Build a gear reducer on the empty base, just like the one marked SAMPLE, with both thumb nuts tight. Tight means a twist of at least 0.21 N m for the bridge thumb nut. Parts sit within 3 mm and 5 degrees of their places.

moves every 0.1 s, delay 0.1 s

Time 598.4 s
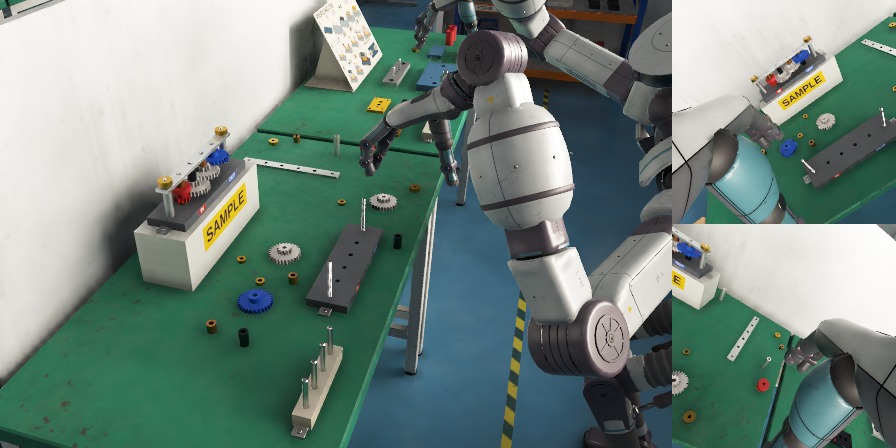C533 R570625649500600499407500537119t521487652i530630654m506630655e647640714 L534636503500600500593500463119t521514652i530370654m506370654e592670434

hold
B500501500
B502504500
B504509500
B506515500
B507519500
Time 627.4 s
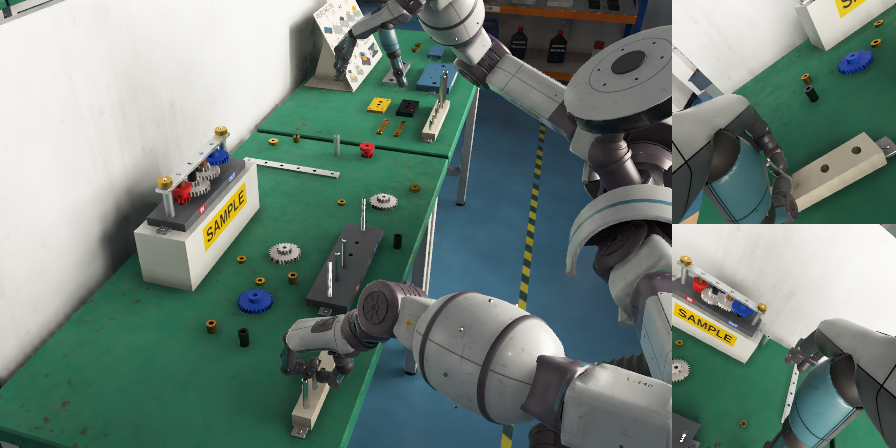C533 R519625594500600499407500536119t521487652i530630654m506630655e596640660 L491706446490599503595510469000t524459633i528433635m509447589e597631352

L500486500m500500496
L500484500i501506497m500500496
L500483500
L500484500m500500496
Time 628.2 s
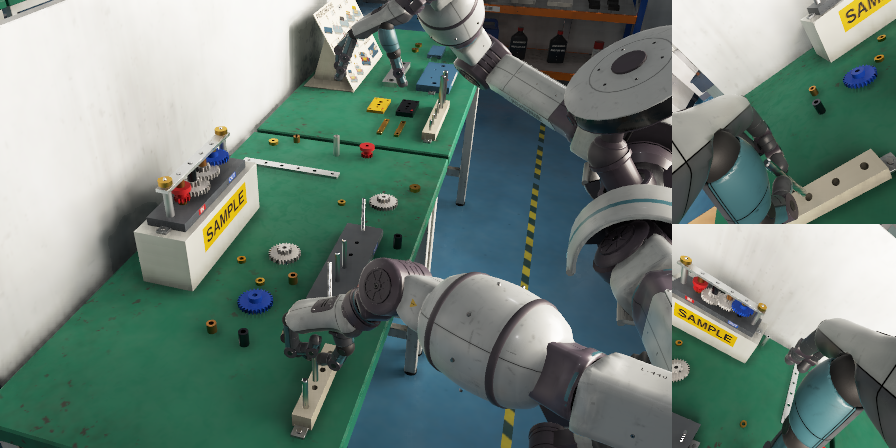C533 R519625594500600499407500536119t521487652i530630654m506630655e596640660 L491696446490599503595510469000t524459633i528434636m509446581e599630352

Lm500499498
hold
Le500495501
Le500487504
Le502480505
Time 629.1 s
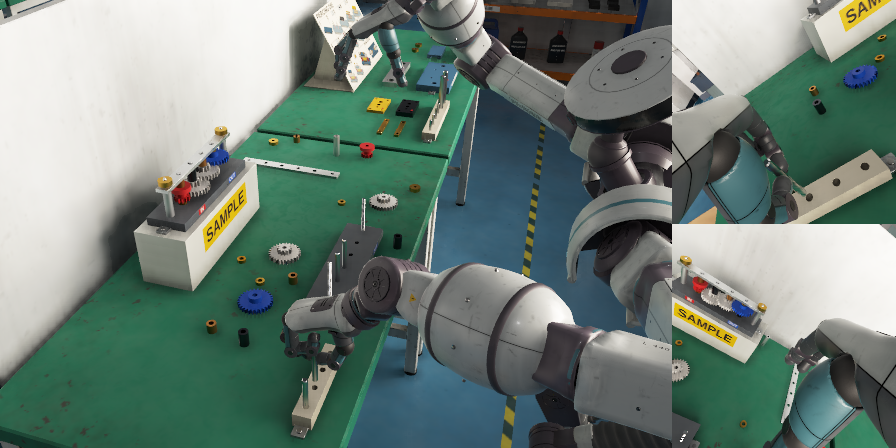C533 R519625594500600499407500536119t521487652i530630654m506630655e596640660 L491696446490599503595510469000t524459633i528434636m509444578e599621354

Le501478509
hold
hold
L500500500
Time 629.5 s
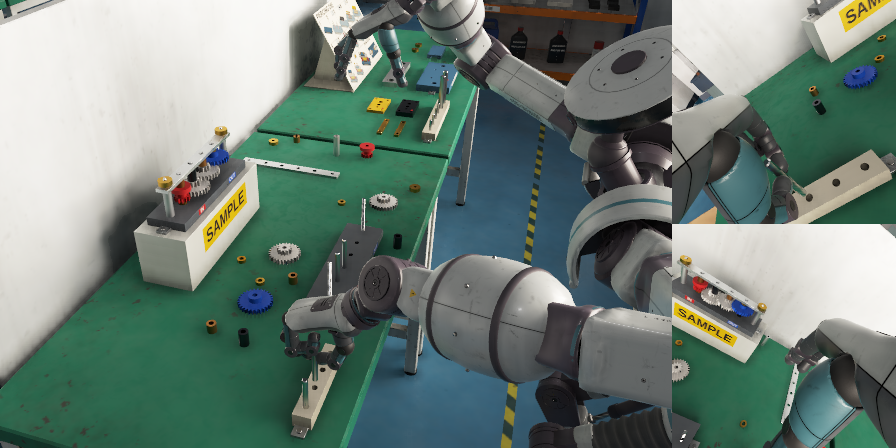C533 R519625595500600499407500536119t521487652i530630654m506630655e596640660 L491696446490599503595510469000t524459633i528434636m509444578e600613357

hold
hold
L501491503500501500500
L502482508
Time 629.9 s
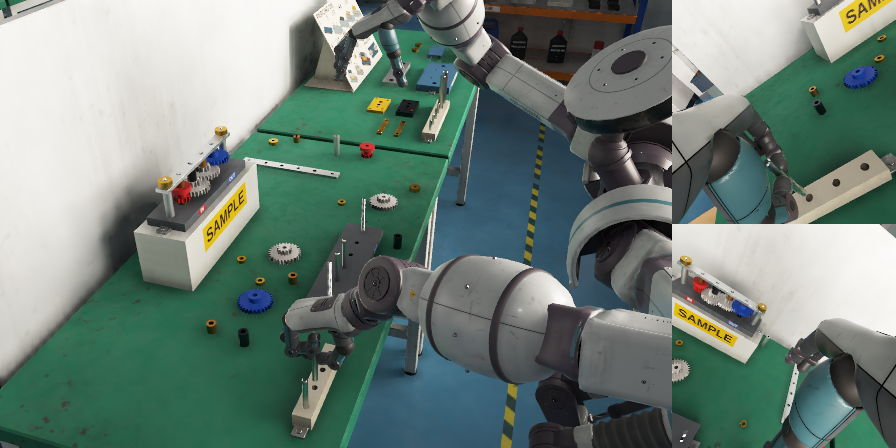C533 R519625594500600499407500536119t521487652i530630654m506630655e596640660 L491695446490599503594510469000t524459633i528434636m509444578e600613358

L503475518500503500500
L505475528500504499500
L506479538500505499500
L507483544500506500500
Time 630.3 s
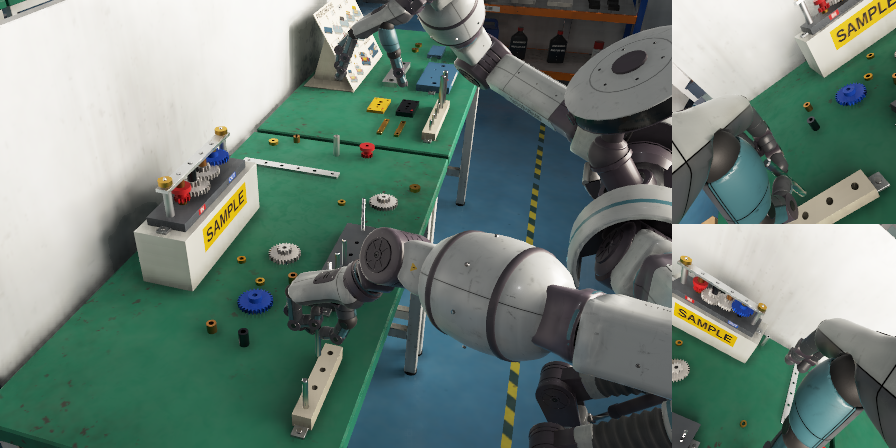C533 R519625594500600500407500536119t521487652i530630654m506630655e596640660 L492686454491600503593510465000t524459633i528434636m509444578e598612358

L508487548500506500500e469507507
L509490548501507500500e469497513
L509492549501507499500e470484519
L509493549501508500500e473474524
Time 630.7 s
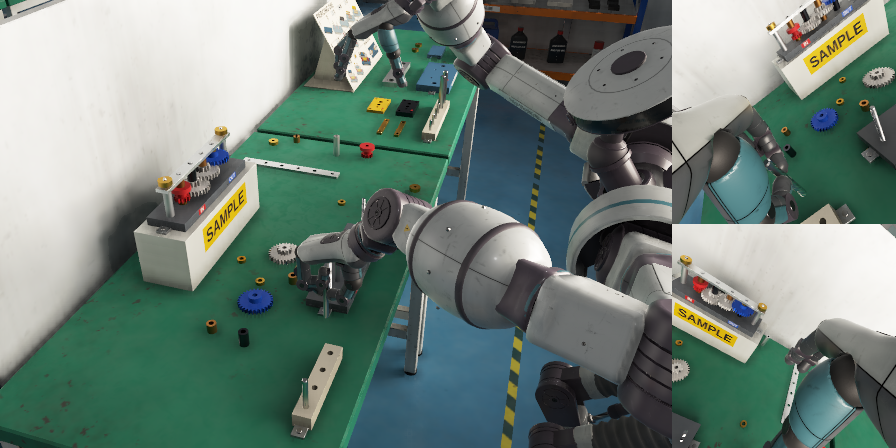C533 R519625594500600500407500536119t521487652i530630654m506630655e596640660 L496681475492600504589509456000t524459633i528434636m509444578e583611364

L509495550501508500500
L508495550501508500500
L508496549501508500500
L509495549501508500500
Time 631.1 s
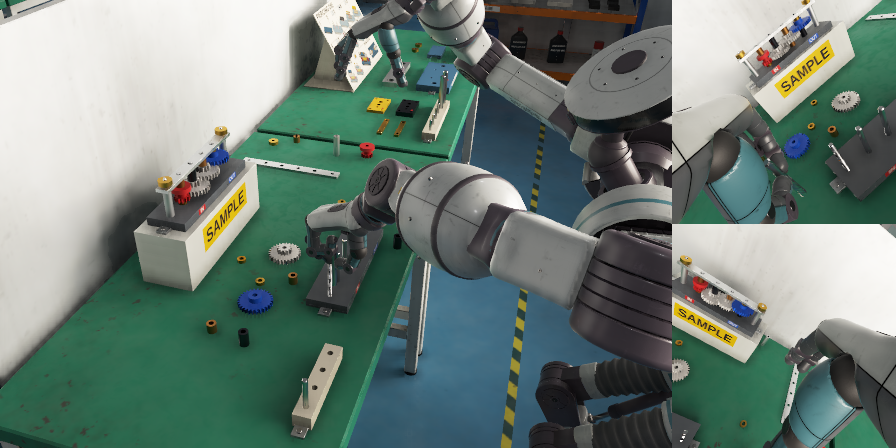C533 R519625594500600500407500536119t521487652i530630654m506630655e596640660 L499679493492600504585509448000t524459633i528434636m509444578e575601373

L509495549502509500500
L509495549502509500500
L508497549501508499500
L508498549501507499500
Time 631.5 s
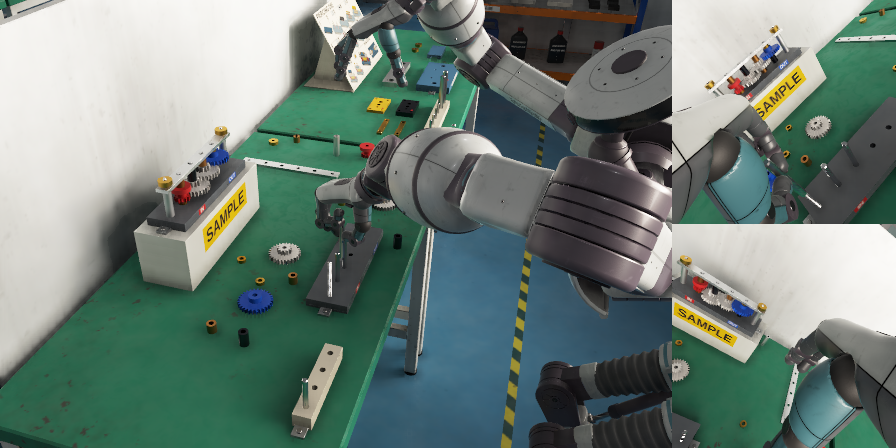C533 R519625594500600500407500536119t521487652i530630654m506630655e596640660 L503677512493600506578509439000t524459633i528434636m509444578e566589388

L508501549501507500500e475489537
L509503549501507500500e469503531
L508508547501507500500e463514527
L507514545502507500500e460521526
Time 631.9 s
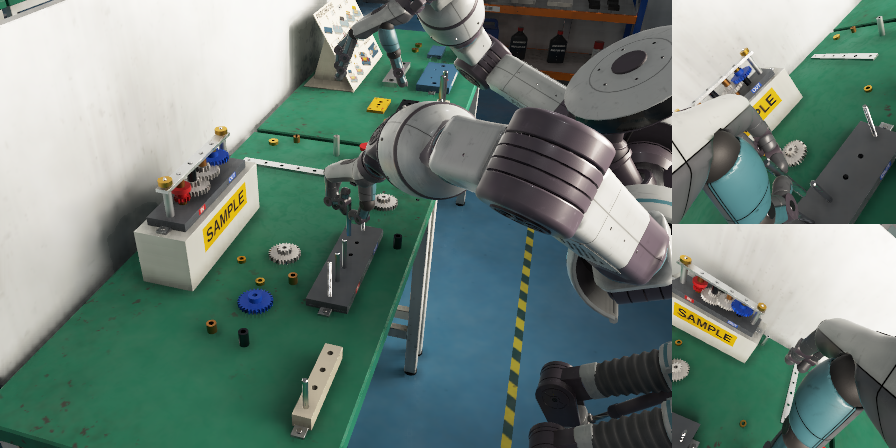C533 R519625595500600500407500536119t521487652i530630654m506630655e596640660 L506678532494600506572508431000t524459633i528434636m509444578e556583404

L506524539502506500500e461524525
L504532531501505500500e465523525
L502536519e468531514
L501535508e474533504
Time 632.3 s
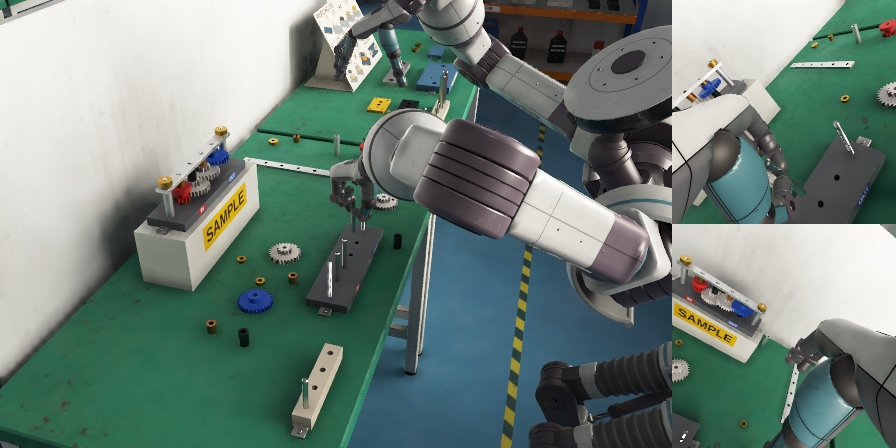C533 R519625595500600500407500536119t521487652i530630654m506630655e596640660 L509688547495600507567508426000t524459633i528434636m509444578e541591416

L500529500501501500500e482528499
L499521498e490516499
L499514499
L500510500
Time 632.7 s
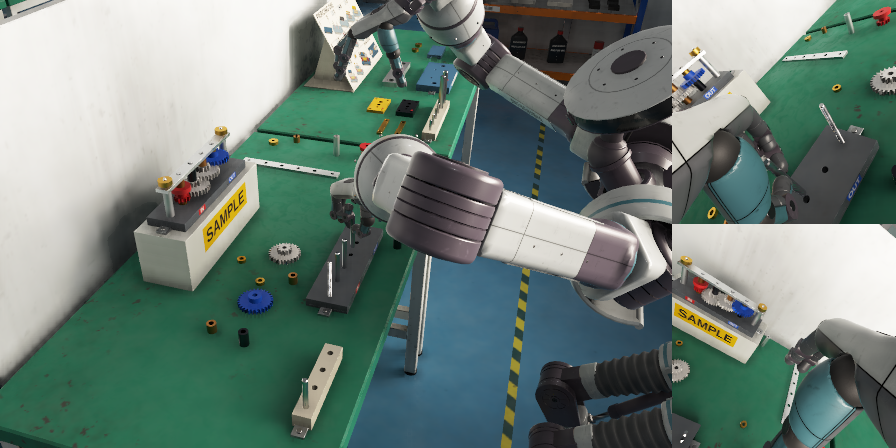C533 R519625594500600500407500536119t521487652i530630654m506630655e596640660 L509699548495600508566509425000t524459633i528434636m509444578e533601417

hold
hold
hold
L499502499501499500500
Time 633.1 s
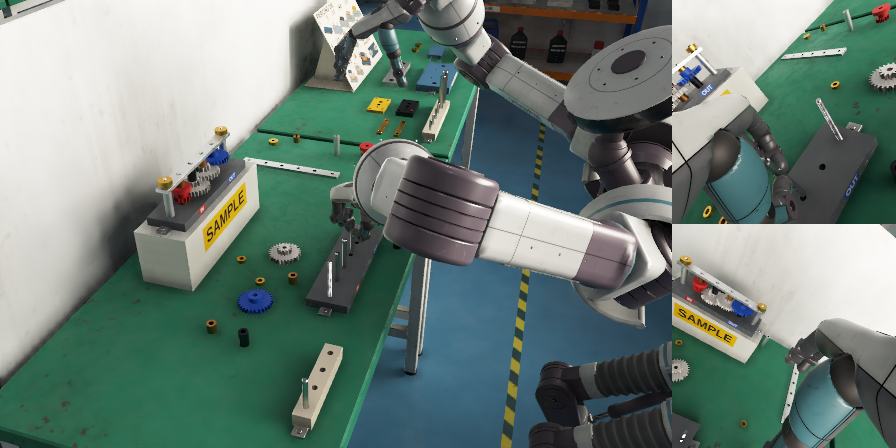C533 R519625594500600499407500536119t521487652i530630654m506630655e596640660 L509700548495600508566509425000t524459633i528434636m509444578e532603417

L498504498
L498505498
L499504499
L499504500
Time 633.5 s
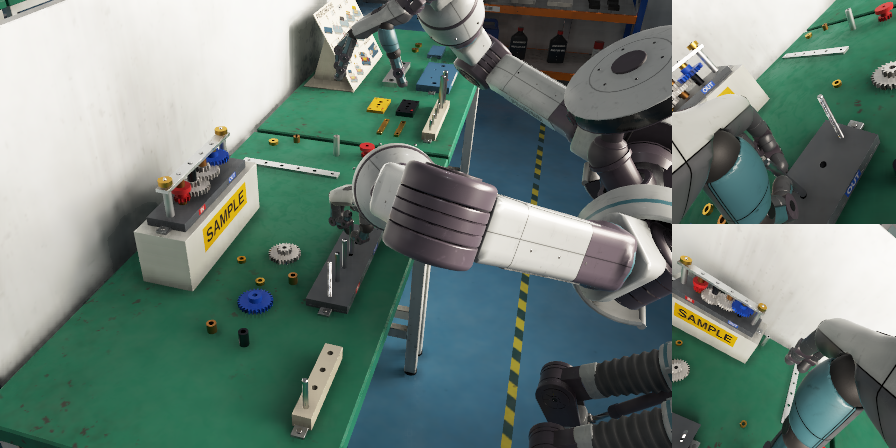C533 R519625594500600499407500536119t521487652i530630654m506630655e596640660 L508702547495600508567509426000t524459633i528434636m509444578e531604417

L500504500
L500505500
L500506500
L500506500
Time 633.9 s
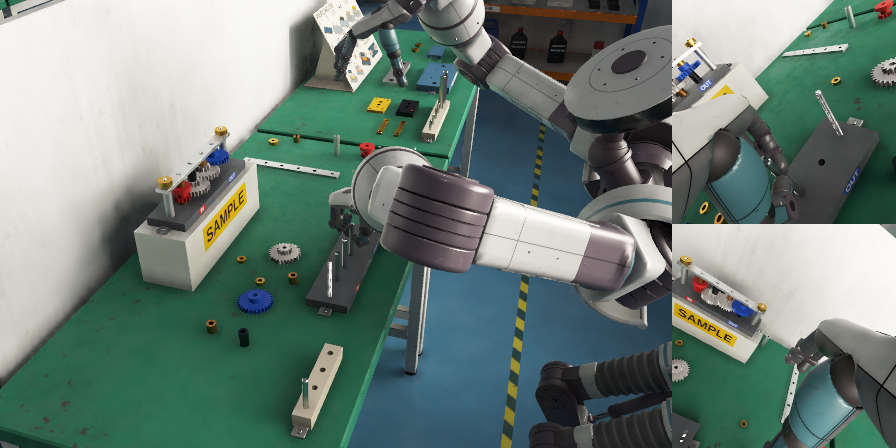C533 R519625594500600499407500536119t521487652i530630654m506630655e596640660 L508704547495600508567509426000t524459633i528434636m509444578e530606417

L500505500
L500503500
hold
hold
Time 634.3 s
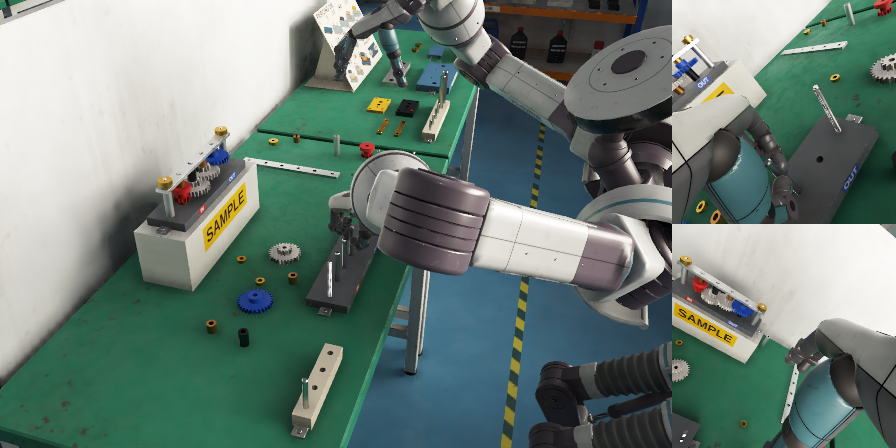C533 R519625594500600499407500536119t521487652i530630654m506630655e596640660 L508706547495600508567509426000t524459633i528434636m509444578e530606417

hold
L500499500
L500498500
L500496500
L500496500
L501496500
L501497500
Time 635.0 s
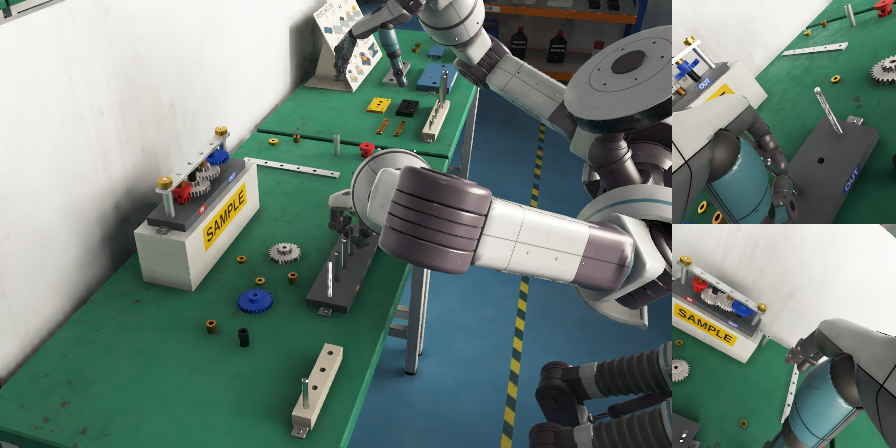C533 R519625594500600499407500536119t521487652i530630654m506630655e596640660 L508704547495600508567509426000t524459633i528434636m509444578e530605417

hold
hold
hold
L499501499501500503500
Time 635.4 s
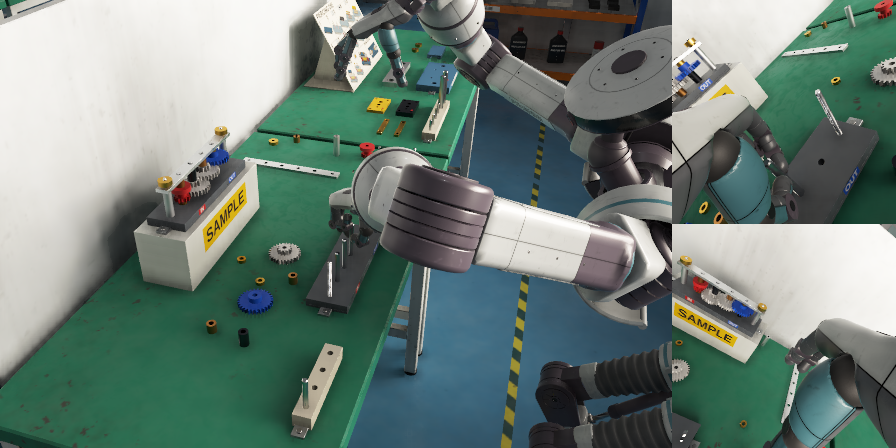C533 R519625594500600499407500536119t521487652i530630654m506630655e596640660 L508704547495600508567509426000t524459633i528434636m509444578e531605417

L498503499502500505500
L499504499502500504500
L499504500501500502500
L500503501
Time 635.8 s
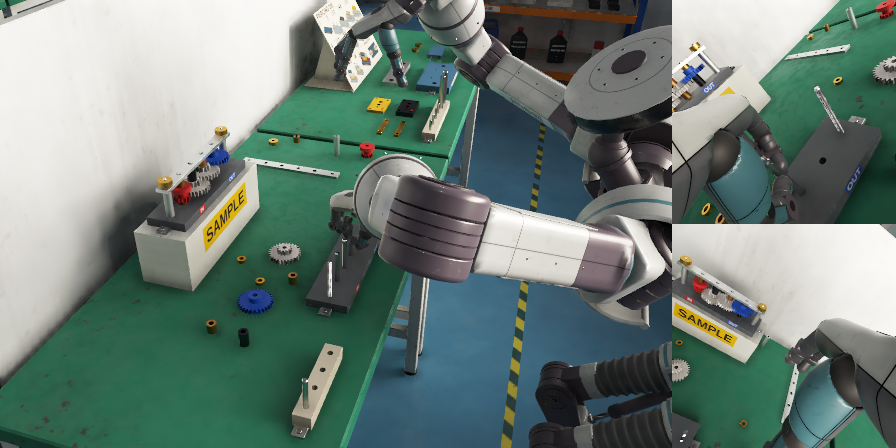C533 R519625594500600499407500536119t521487652i530630654m506630655e596640660 L508705547490599511566514426000t524459633i528434636m509444578e530608416

L500504501
L500504500
L499504500
hold
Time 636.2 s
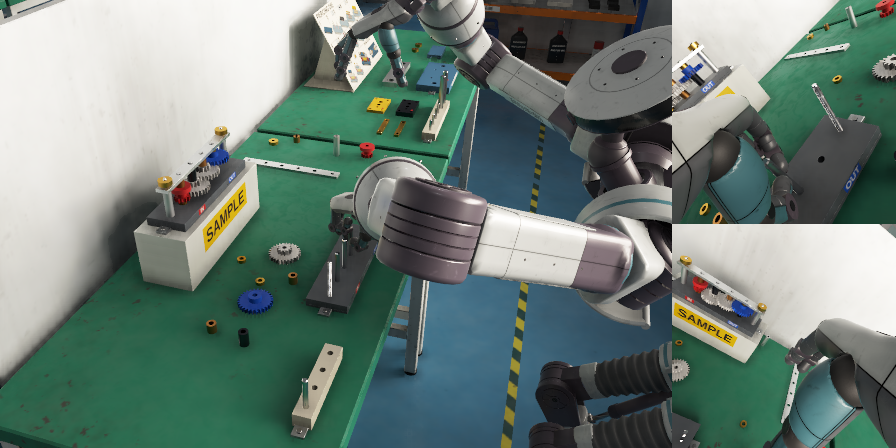C533 R519625594500600499407500536119t521487652i530630654m506630655e596640660 L508706547490599510566514426000t524459633i528434636m509444578e529609416

hold
hold
L500504500
L500506500
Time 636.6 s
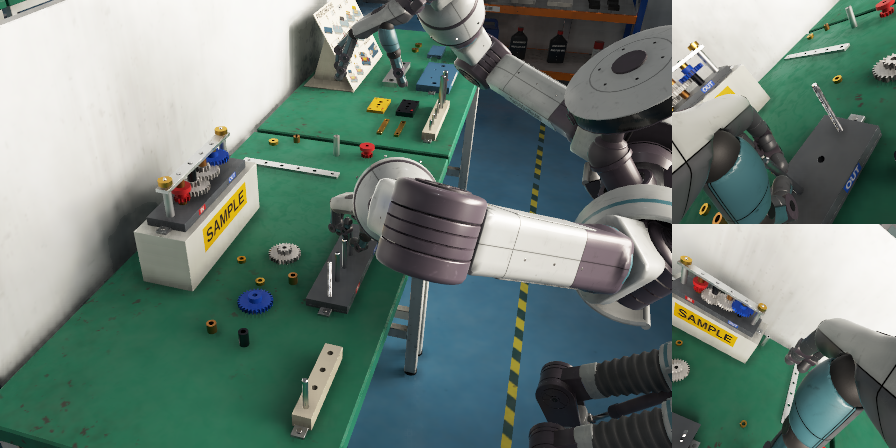C533 R519625594500600499407500536119t521487652i530630654m506630655e596640660 L508706547490599510566514426000t524459633i528434636m509444578e529609416

L500507500
L499508500
hold
hold
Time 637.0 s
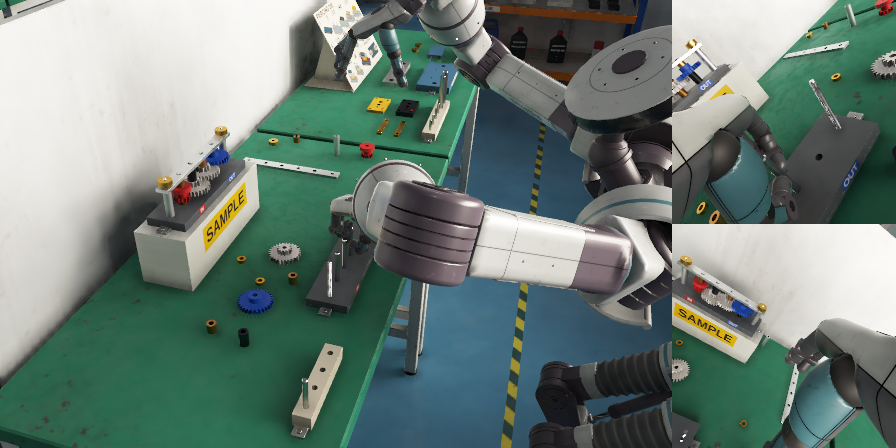C533 R519625594500600499407500536119t521487652i530630654m506630655e596640660 L508708547490599510566514426000t524459633i528434635m509444578e528610416

hold
Lt501496499i501504498
Lt500499499i500502499
Lt500501500i500499500
hold
Lt500501500i500499500
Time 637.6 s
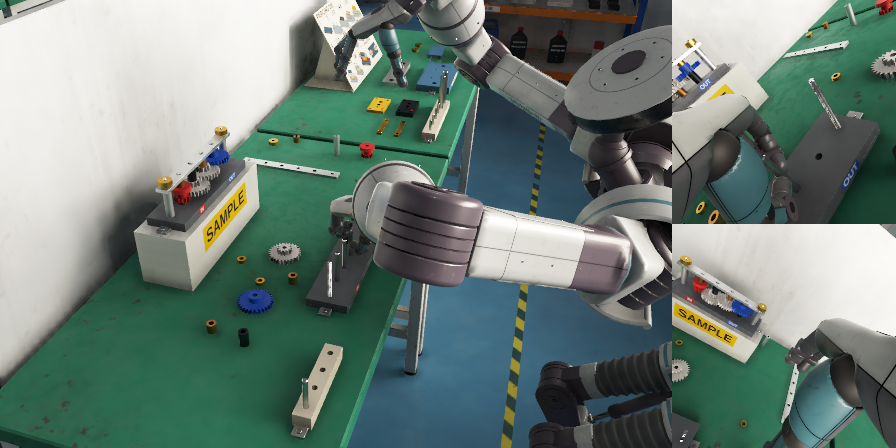C533 R519625594500600499407500536119t521487652i530630654m506630655e596640660 L508708547490599510566514426002t523460633i528433636m509444578e528610416

Lt500501500i500499500
Lt500503500i499497500
Lt501507502i499491500m500501504
Lt501509500i498486499m500501507
Lt500510500i498486500m500499509
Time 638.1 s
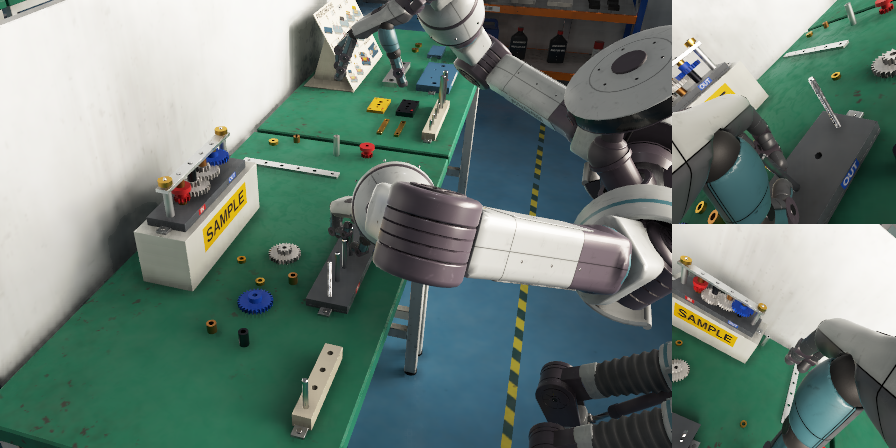C533 R519625594500600499407500536119t521487652i530630654m506630655e596640660 L508709547490599510566514426006t524463633i527429635m509445579e528611416

Lt500509501i499489500m500500508
Lt500504500m500500507
Lt500500499m500501505
Lt500498499
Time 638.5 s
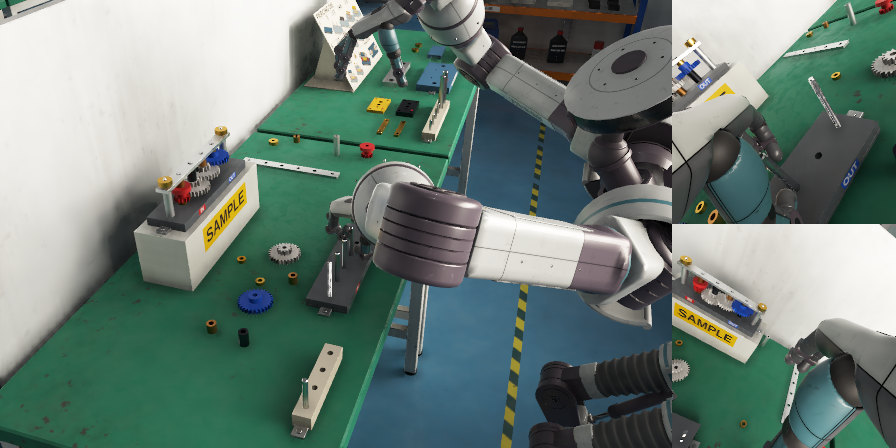C533 R519625594500600499407500536119t521487652i530630654m506630655e596640660 L508708547490599510566514426025t524474634i525414635m509445590e528611416

L500498500t500497500
L500493500
L500486500
L501475499
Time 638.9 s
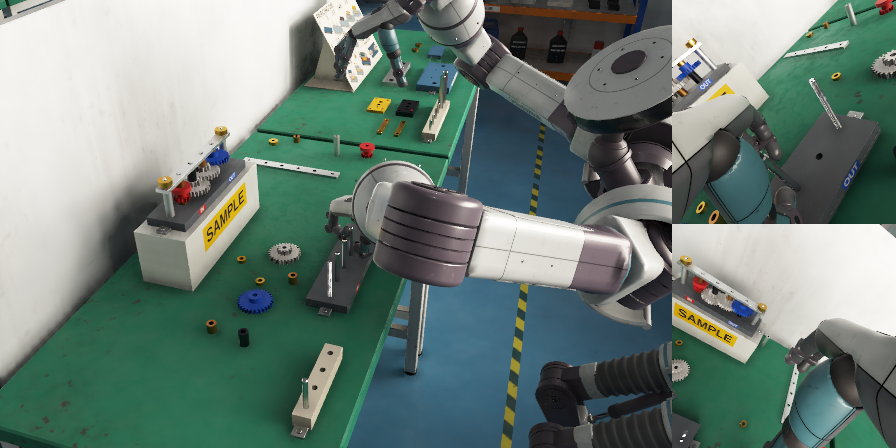C533 R519625594500600499407500536119t521487652i530630654m506630655e596640660 L507707547490599511566514426022t524471634i525413635m509446592e529609416

L500467495500499500500m500500501
L497466479500497500500
L493472462499496499500
L491481449500494499500
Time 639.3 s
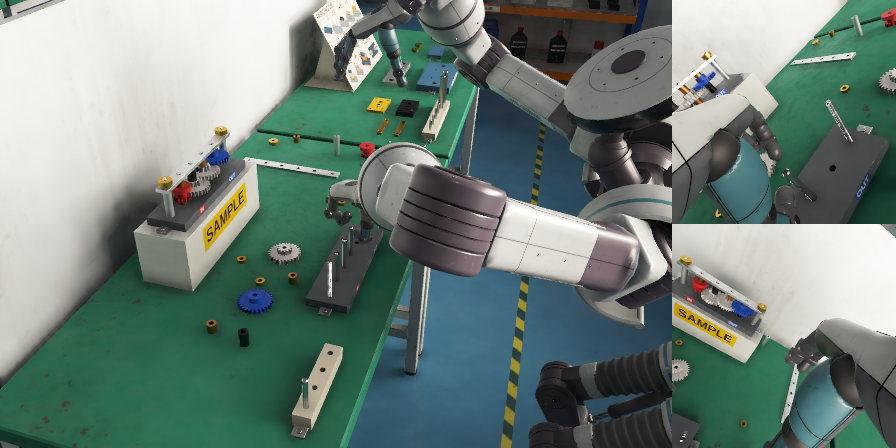C533 R519625595500600499407500536119t521487652i530630654m506630655e596640660 L507695542490599510568515428021t524471634i525413635m509446593e538603407

L490488445500494499500e531516446
L490493443499493499500e530524447
L489495444499492499500e531528450
L490496444499492499500e532532452
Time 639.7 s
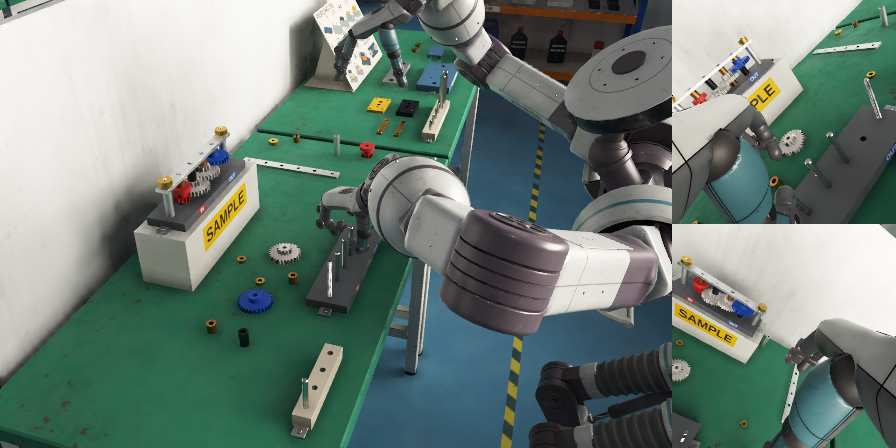C533 R519625594500600499407500536119t521487652i530630654m506630655e596640660 L503690523490599510573514433021t524471634i525413635m509446593e547608390

L490498444499492499500e532537455
L489497443498491499500e532542456
L489498443498491499500
L489498443498491499500
